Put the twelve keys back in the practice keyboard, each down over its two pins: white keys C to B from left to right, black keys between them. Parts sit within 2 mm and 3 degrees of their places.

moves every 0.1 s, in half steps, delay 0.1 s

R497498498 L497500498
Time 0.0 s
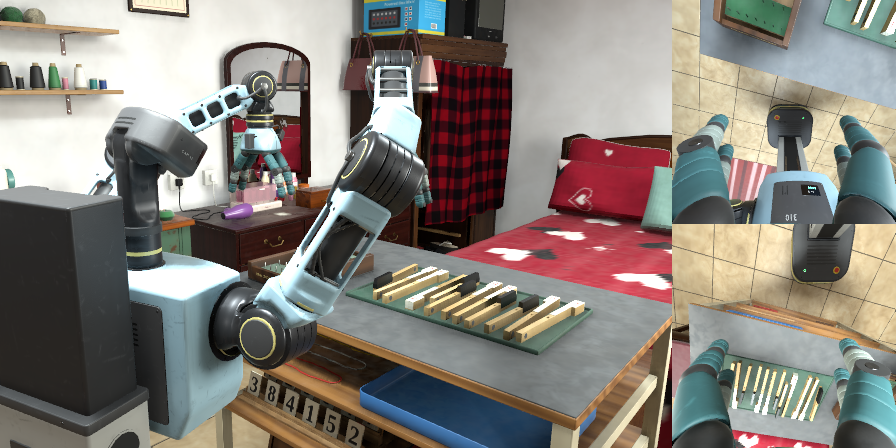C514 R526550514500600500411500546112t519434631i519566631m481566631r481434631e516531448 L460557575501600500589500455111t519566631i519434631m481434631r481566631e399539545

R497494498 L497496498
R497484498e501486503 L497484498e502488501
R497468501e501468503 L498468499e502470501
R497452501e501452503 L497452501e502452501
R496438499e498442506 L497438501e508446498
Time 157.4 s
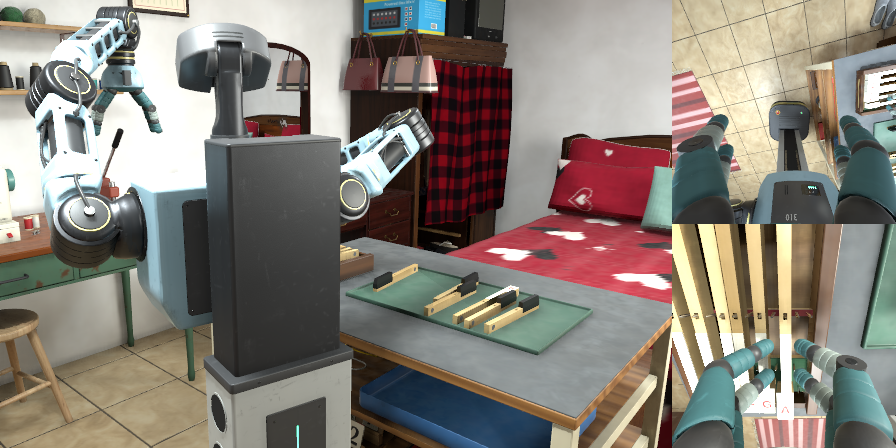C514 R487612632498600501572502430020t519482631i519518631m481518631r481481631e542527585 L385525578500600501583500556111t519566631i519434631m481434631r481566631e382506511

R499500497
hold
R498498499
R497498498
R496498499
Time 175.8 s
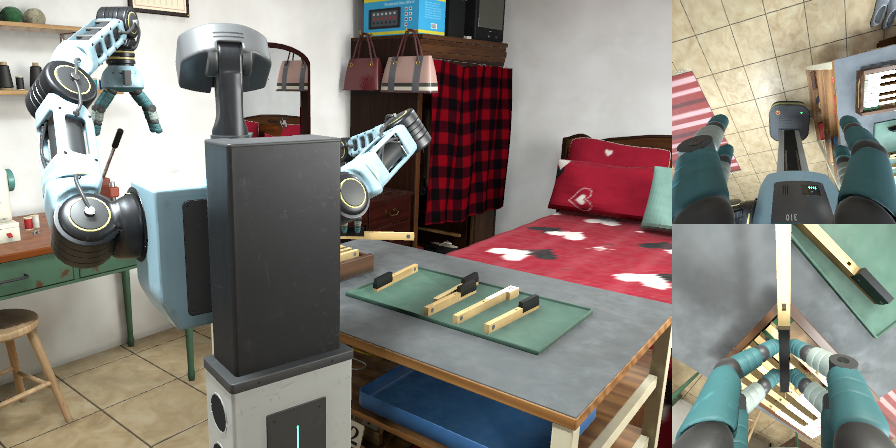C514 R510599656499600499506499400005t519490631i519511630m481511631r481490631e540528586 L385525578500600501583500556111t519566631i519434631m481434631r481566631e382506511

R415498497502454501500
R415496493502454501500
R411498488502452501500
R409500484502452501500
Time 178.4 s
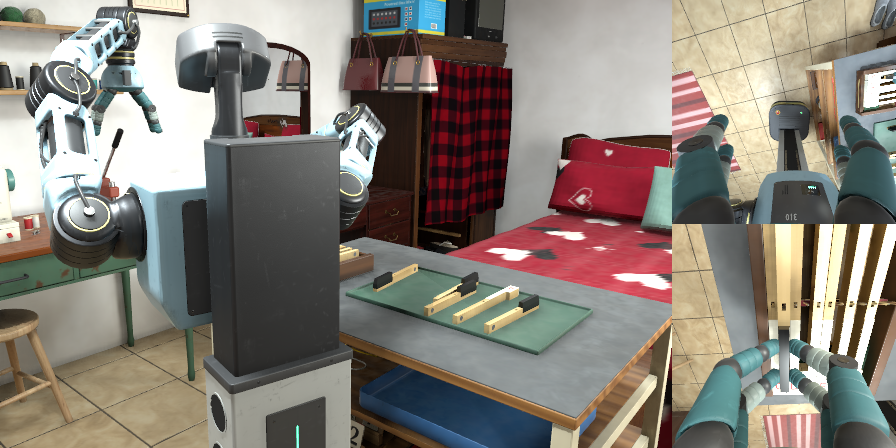C514 R466606650499600499571500430005t519490631i519511630m481511631r481490630e515526596 L385525578500600500583500556111t519566631i519434631m481434631r481566631e382506511

R501502496501500498500
R501504496
R501502498
hold
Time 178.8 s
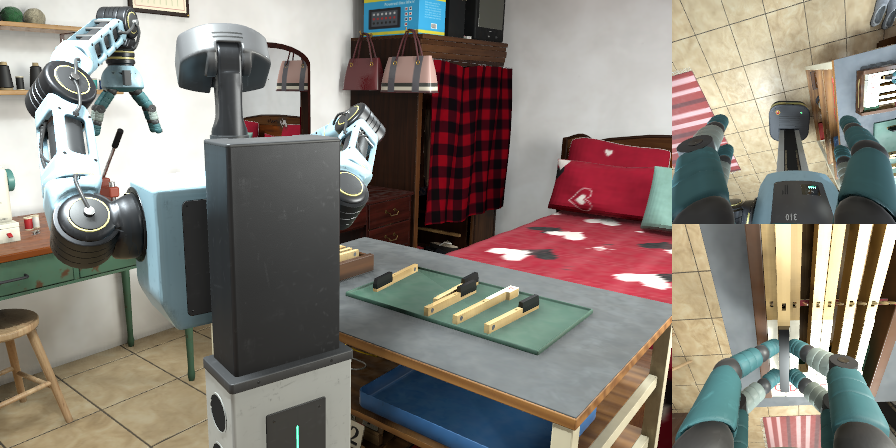C514 R466607649500600499571500430005t519490631i519511630m481511631r481490630e515526596 L385525578500600500583500556111t519566631i519434631m481434631r481566631e382506511

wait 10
R499498497
R498500499
hold
R498502499
R499502497
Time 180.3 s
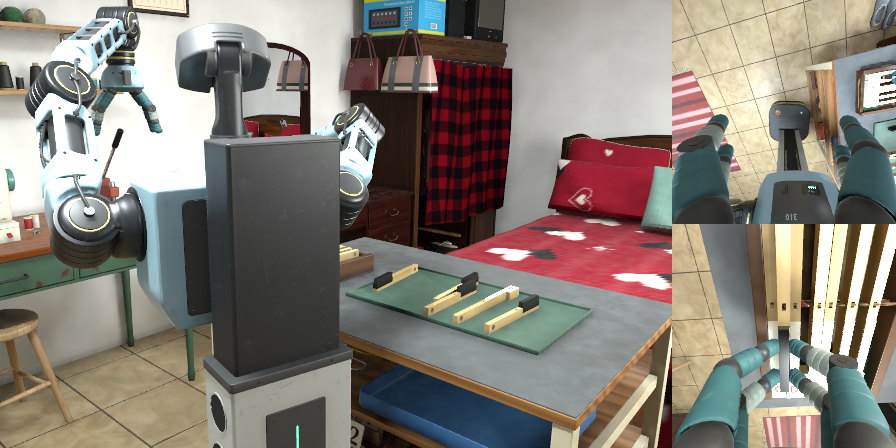C514 R466607650500600499571500430005t519490631i519511630m481511631r481490630e515526596 L385525578500600501583500556111t519566631i519434631m481434631r481566631e382506511

R499504497503500499500
R498504496
R498506496
R499506497
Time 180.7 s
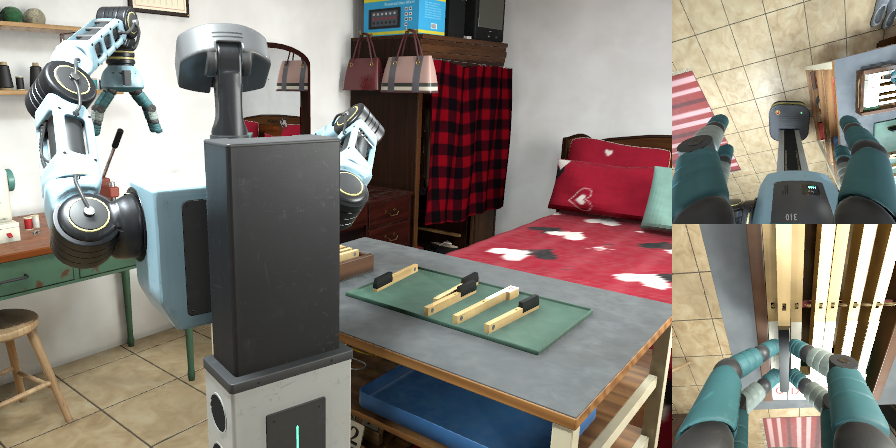C514 R466608650500600500571500430005t519490631i519511630m481511631r481490630e515526597 L385525578500600501583500556111t519566631i519434631m481434631r481566631e382506511

R499508497
R501508496
R501510496501500498500
R499512497
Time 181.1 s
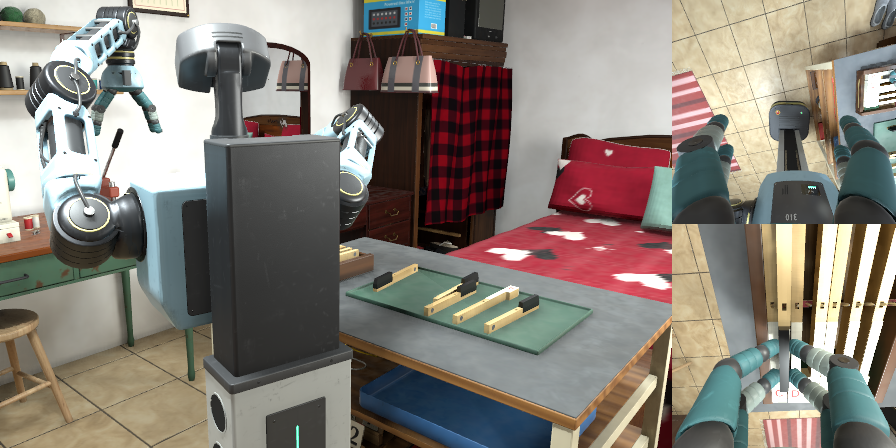C514 R465609650500600500571500430005t519490631i519511630m481511631r481490630e514526597 L385525578500600501583500556111t519566631i519434631m481434631r481566631e382506511

R499510497
R498506496
R499504497
R499504497
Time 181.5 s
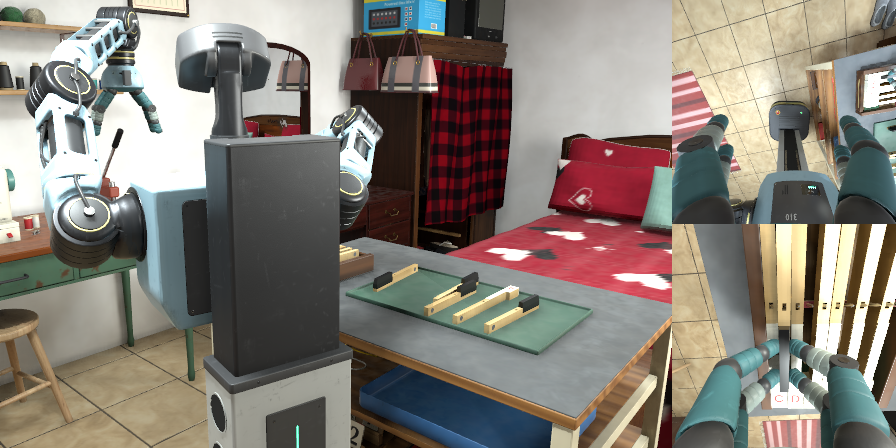C514 R465611650501600501571500429005t519490631i519511630m481511631r481490630e514527597 L385525578500600500583500556111t519566631i519434631m481434631r481566631e382506511

hold
R499502497
hold
hold
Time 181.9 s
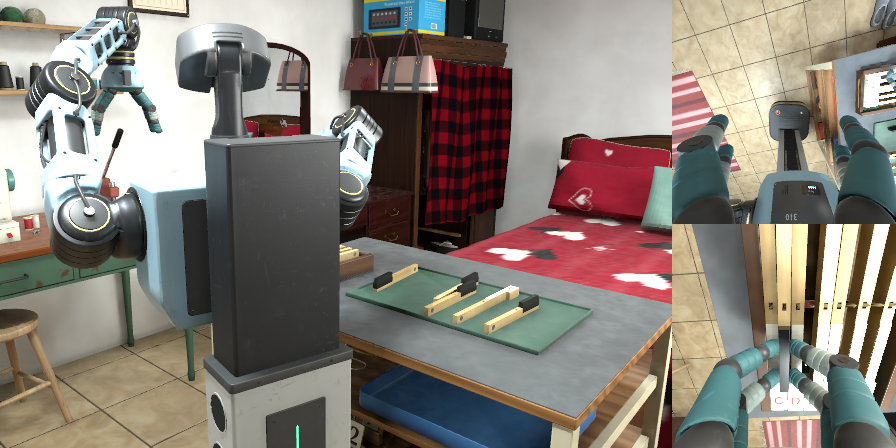C514 R465612650501600501571500429005t519490631i519511630m481511631r481490630e514527597 L385525578500600501583500556111t519566631i519434631m481434631r481566631e382506511

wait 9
R499500497
hold
hold
hold
hold
hold
hold
Rt500506498i500490496m500490496r500509496
Rt500499500i500499500m500500501r500499500
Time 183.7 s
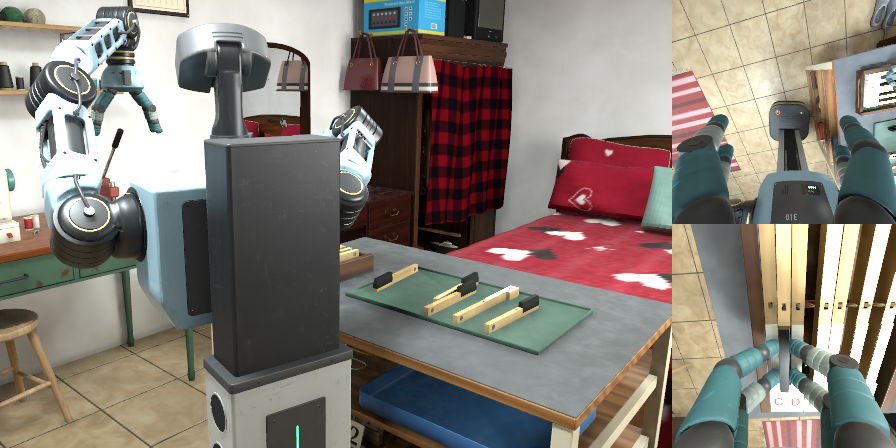C514 R465612650501600501571500430005t519490631i519511630m481511631r481490630e514527597 L385525578500600501583500556111t519566631i519434631m481434631r481566631e382506511

Rt500498500i500502500m500502500r500498500
Rt500498500i500503500m500503500r500498500
hold
hold
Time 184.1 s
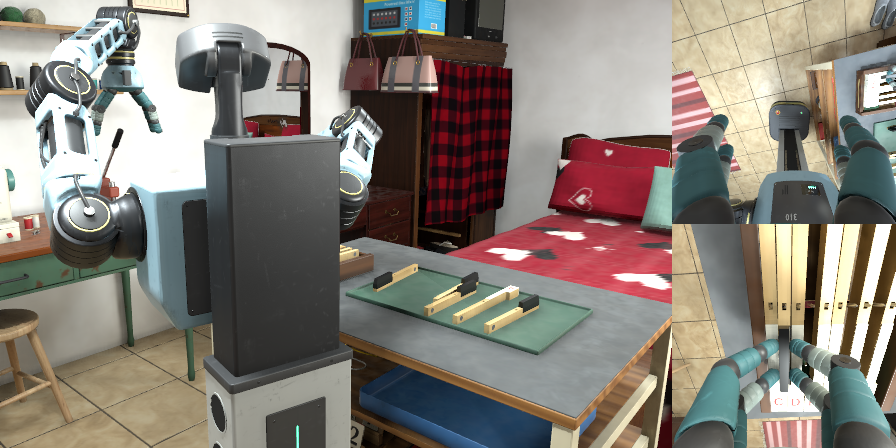C514 R465612650501600501571500430010t519487631i519513631m481513631r481487631e513527597 L385525578500600500583500556111t519566631i519434631m481434631r481566631e382506511

Ri500499500
hold
R501498496t500497500i500501500m500502500r500498500
R499494494
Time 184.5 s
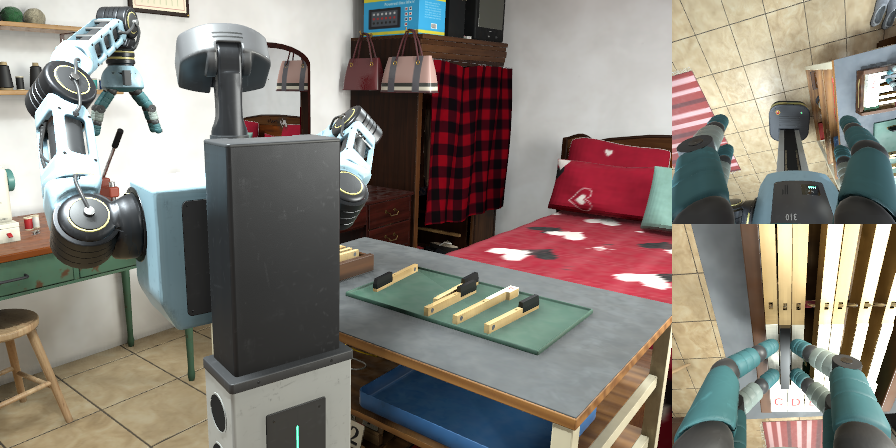C514 R465612650501600501571500430011t519487631i519514631m481514631r481487631e514527597 L385525578500600501583500556111t519566631i519434631m481434631r481566631e382506511

R501490496
R501482496r500498500
R502478497499500502500t500499500i500501500
R502476497
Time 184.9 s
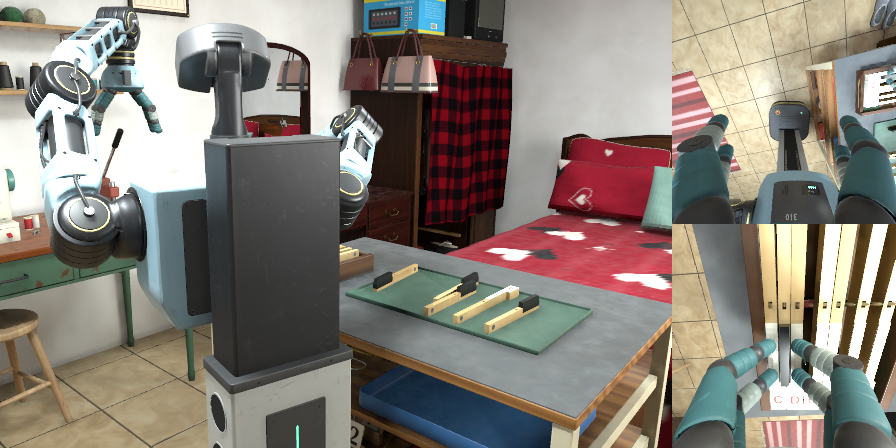C514 R465611649501600501571500430015t519484631i519515631m481516631r481485631e514527597 L385525578500600500583500556111t519566631i519434631m481434631r481566631e382506511

R502478497i500501500
R501484498
R498488499i500501500
hold
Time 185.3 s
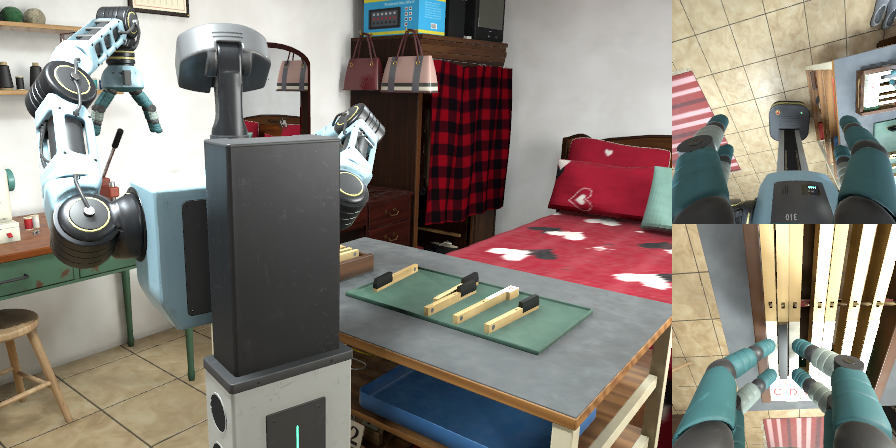C514 R466608649500600500571500430016t519483631i519516631m481516631r481484631e515526596 L385525578500600501583500556111t519566631i519434631m481434631r481566631e382506511

hold
hold
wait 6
R508492498500502500500
R518484502500506500500
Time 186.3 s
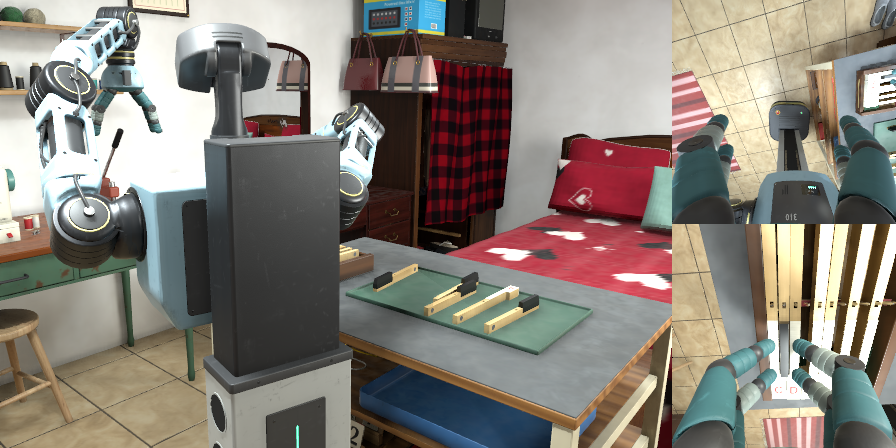C514 R466607649500600500571500429017t519483631i519517631m481516631r481484631e515526596 L385525578500600500583500556111t519566631i519434631m481434631r481566631e382506511

R533478506500512500500
R543474508500518500500
R556478510500524500500
R567482512500532500500
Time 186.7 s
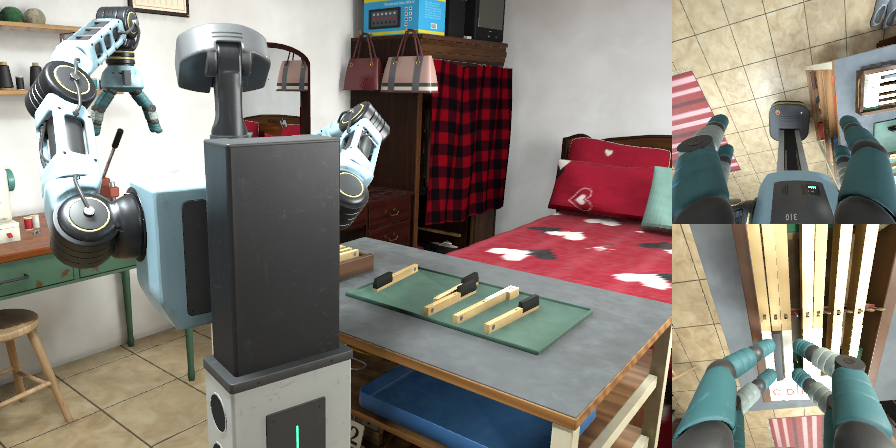C514 R472604651500600500564500424017t519483631i519517631m481516631r481484631e519525595 L385525578500600500583500556111t519566631i519434631m481434631r481566631e382506511

R576488513500538500500
R580492514500544500500t500499500i500501500m500502500r500498500
R581494512501546498500e542510488
R584494509501548498500
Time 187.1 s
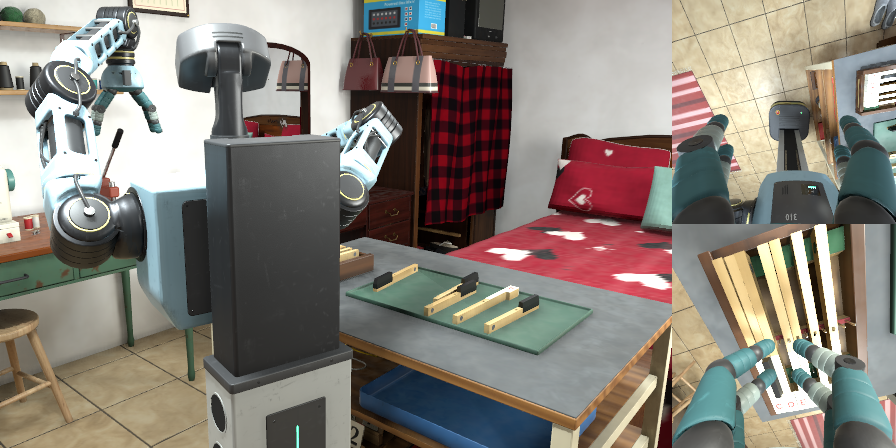C514 R485602654499600500545500411018t519483631i519517631m481517631r481483631e527525592 L385525578500600501583500556111t519566631i519434631m481434631r481566631e382506511

R583496506501548498500
R581496502498548499500
R578496500498548499500
R574494498498548499500
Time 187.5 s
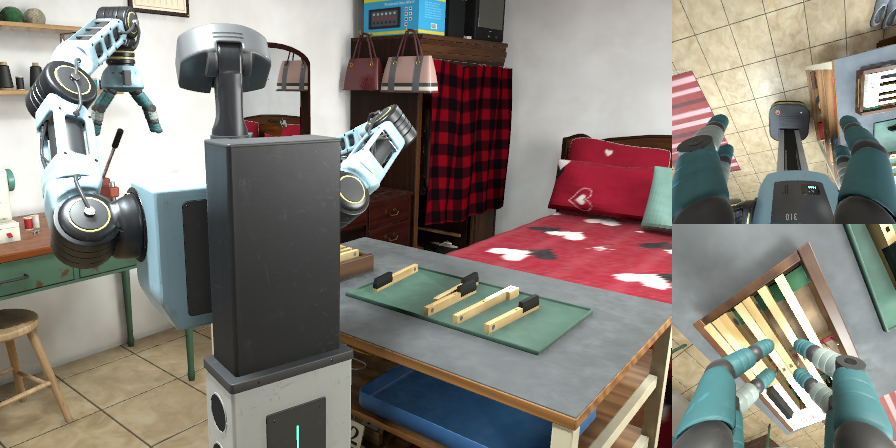C514 R499602655499600500519500402019t519482631i519518631m481518631r481482631e534526590 L385525578500600500583500556111t519566631i519434631m481434631r481566631e382506511

R572494494501546498500
R572496491501546498500
R572498487501548498500
R573498482500548500500
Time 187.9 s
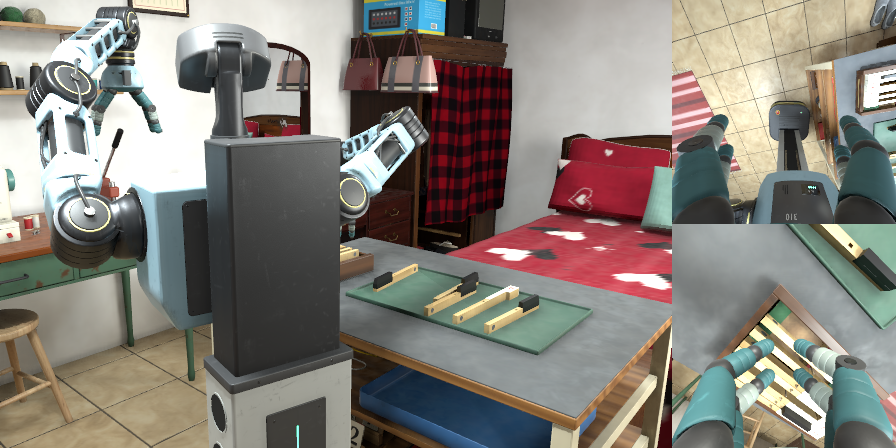C514 R511601655499600501492500400019t519482631i519518631m481518631r481482631e540527586 L385525578500600500583500556111t519566631i519434631m481434631r481566631e382506511

R575498479498548499500
R576496475498548499500
R577498473499548497500
R575500472501548498500
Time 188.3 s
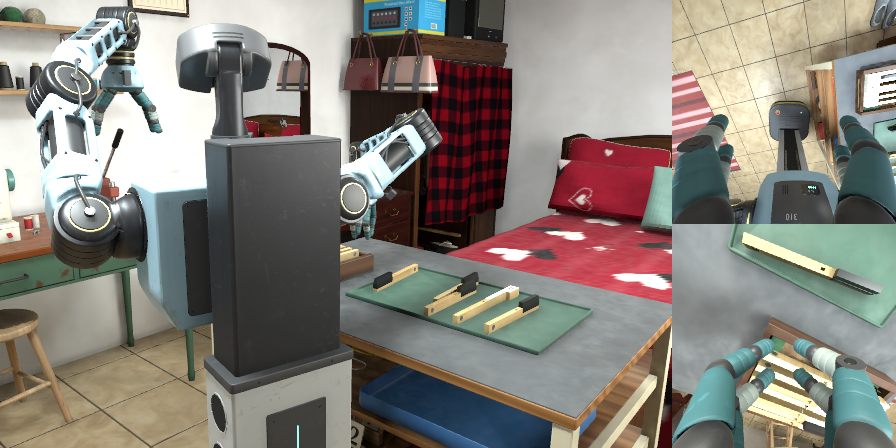C514 R523601651499600500465500406019t519482631i519518631m481518631r481482631e547528580 L385525578500600500583500556111t519566631i519434631m481434631r481566631e382506511

R575500469501548498500
R576498467500548500500
R579494467498548499500
R580494468498546499500
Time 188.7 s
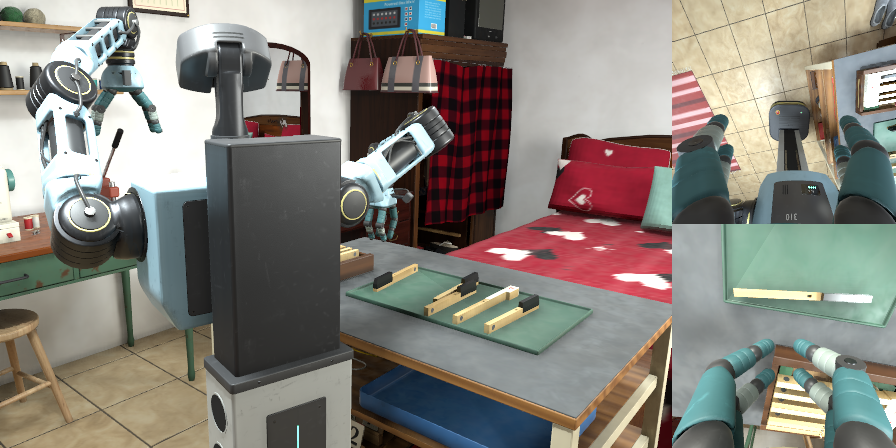C514 R534602647499600501443500418019t519482631i519518631m481518631r481482631e551526575 L385525578500600500583500556111t519566631i519434631m481434631r481566631e382506511

R578496468498546499500
R576498467498548499500
R573498465498548499500
R573496465499548497500
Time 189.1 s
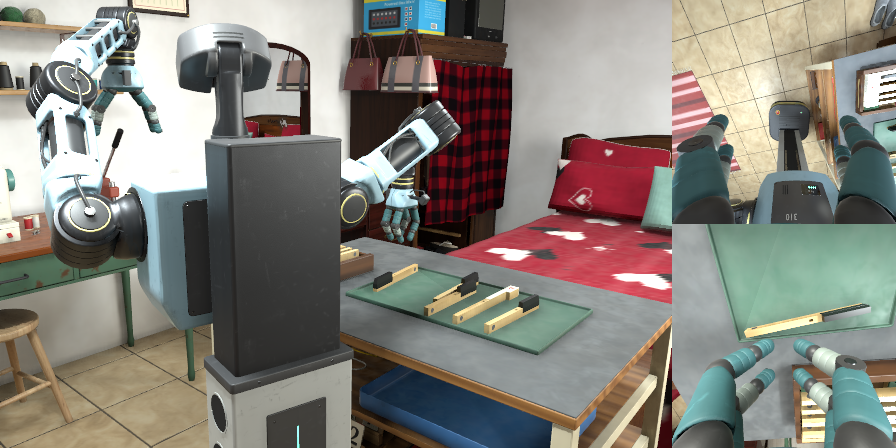C514 R547601643499600501423500436019t519482631i519518631m481518631r481482631e553523570 L385525578500600500583500556111t519566631i519434631m481434631r481566631e382506511

R572496467499548497500
R570496466500548500500
R567498463500548500500
R564498459500546500500
